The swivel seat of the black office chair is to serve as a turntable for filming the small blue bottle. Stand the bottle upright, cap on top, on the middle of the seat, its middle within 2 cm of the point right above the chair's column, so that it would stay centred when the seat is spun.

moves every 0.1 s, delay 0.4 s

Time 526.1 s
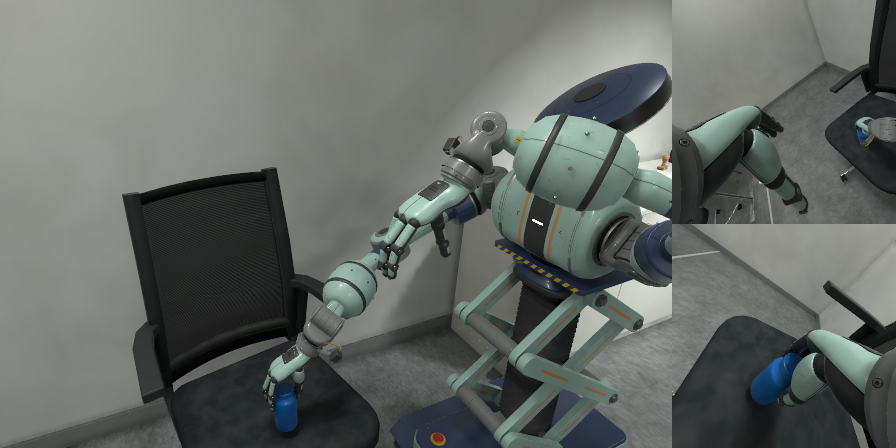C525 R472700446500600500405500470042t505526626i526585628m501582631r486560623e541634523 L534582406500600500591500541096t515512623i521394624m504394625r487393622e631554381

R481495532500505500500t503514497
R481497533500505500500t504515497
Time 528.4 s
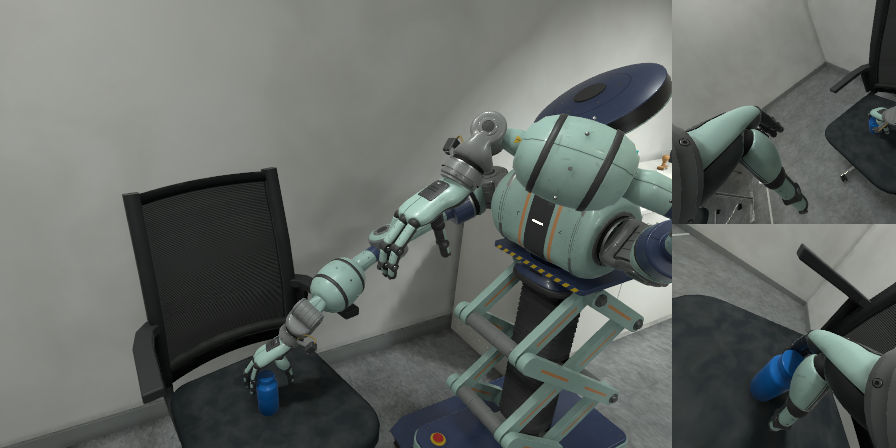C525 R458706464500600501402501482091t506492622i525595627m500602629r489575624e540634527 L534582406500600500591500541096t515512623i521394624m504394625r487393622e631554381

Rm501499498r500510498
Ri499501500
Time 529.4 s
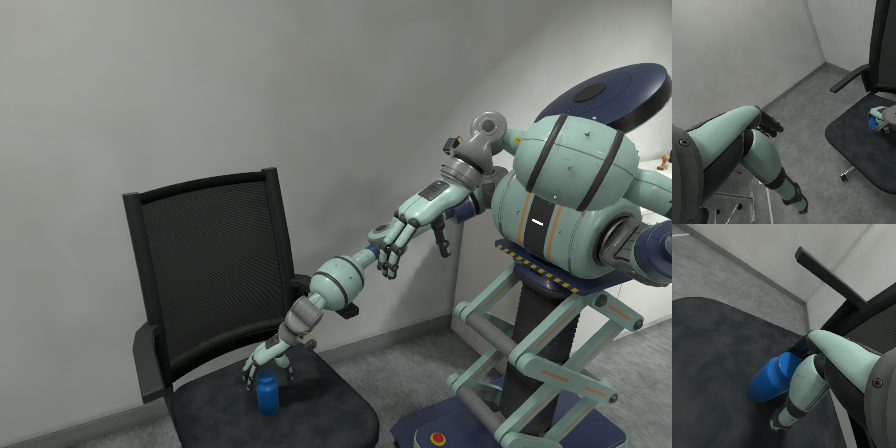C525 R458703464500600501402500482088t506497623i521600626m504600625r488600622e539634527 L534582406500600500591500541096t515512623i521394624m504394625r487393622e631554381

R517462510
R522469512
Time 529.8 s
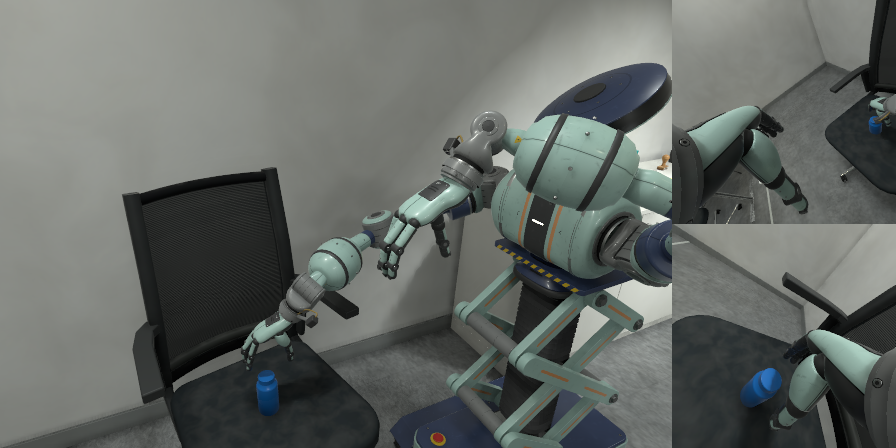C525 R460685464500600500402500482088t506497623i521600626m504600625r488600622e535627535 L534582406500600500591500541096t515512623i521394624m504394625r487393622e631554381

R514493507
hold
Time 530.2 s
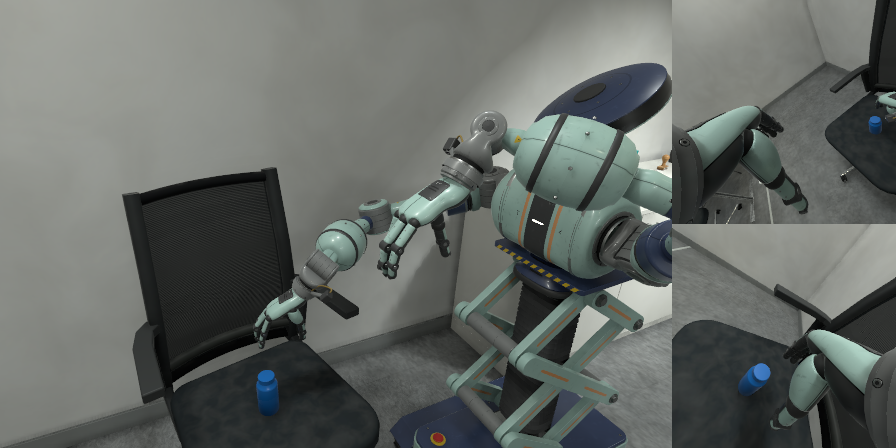C525 R468674469499600500402499482088t506497623i521600626m504600625r488600622e533623548 L534582406500600500591500541096t515512623i521394624m504394625r487393622e631554381

R502499500
hold
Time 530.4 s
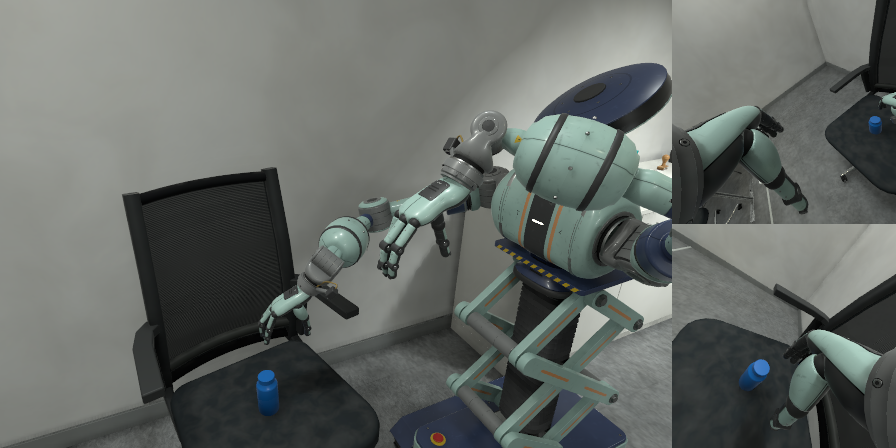C525 R471673470500600500402500482088t506497623i521600626m504600625r488600622e533622551 L534582406500600500591500541096t515512623i521394624m504394625r487393622e631554381

hold
hold
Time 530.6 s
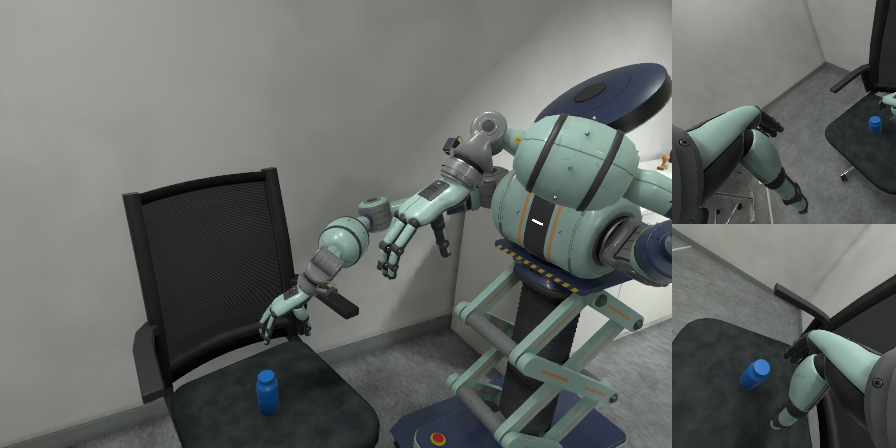C525 R470673470500600500402500482088t506497623i521600626m504600625r488600622e532622551 L534582406500600500591500541096t515512623i521394624m504394625r487393622e631554381

hold
hold
hold
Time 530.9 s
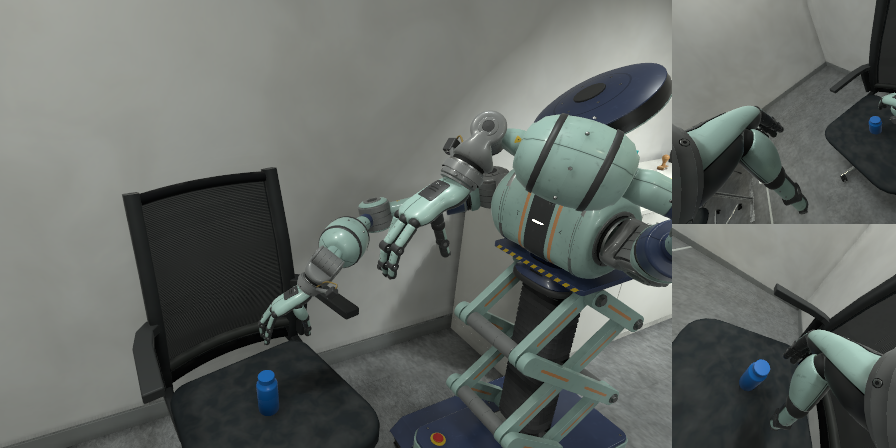C525 R471673470500600500402500482088t506497623i521600626m504600625r488600622e533622551 L534582406500600500591500541096t515512623i521394624m504394625r487393622e631554381

hold
hold
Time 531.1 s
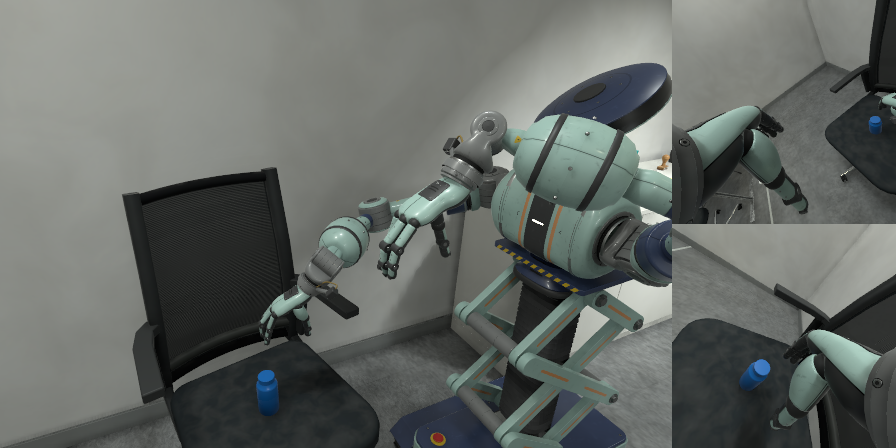C525 R471673470500600500402500482088t506497623i521600626m504600625r488600622e533622551 L534582406500600500591500541096t515512623i521394624m504394625r487393622e631554381

hold
hold
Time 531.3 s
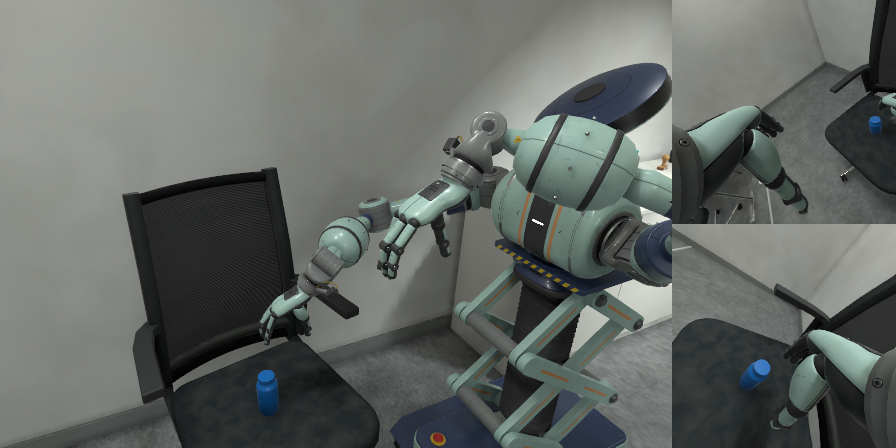C525 R471673470500600500402500482088t506497623i521600626m504600625r488600622e533622551 L534582406500600500591500541096t515512623i521394624m504394625r487393622e631554381

hold
hold
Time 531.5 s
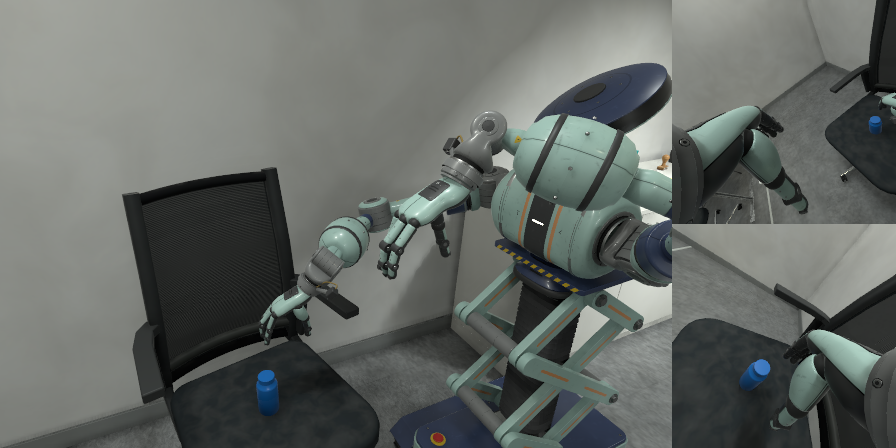C525 R471673470500600500402500482088t506497623i521600626m504600625r488600622e533622551 L534582406500600500591500541096t515512623i521394624m504394625r487393622e631554381

done
